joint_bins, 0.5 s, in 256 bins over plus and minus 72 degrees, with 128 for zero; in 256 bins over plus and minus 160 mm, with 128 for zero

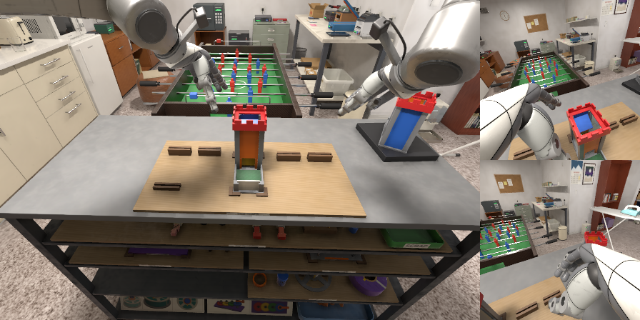R joints 107 84 -89 114 -108 65 -64, 632 -249 249, 38 43 -82, 73 -69 -3, 38, tips 14 24 134, 26 78 135, 7 78 135, -11 43 72. L joints 115 60 -102 91 -77 41 -116, 675 54 256, -1 -44 -90, -100 1 0, 104, tips 9 10 133, 25 -110 136, 7 -113 135, -11 -43 71. Torso joints 656. Camera 141 0 486, 78 0 -63, 0 -100 0

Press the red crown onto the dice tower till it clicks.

128 128 128 128 128 128 128 94 128 128 128 128 128 128 128 128 128 128 128 128 127 140 128 137 128 128 124 255 128 128 128 128 128 128 128 128 128 128 128 128 128
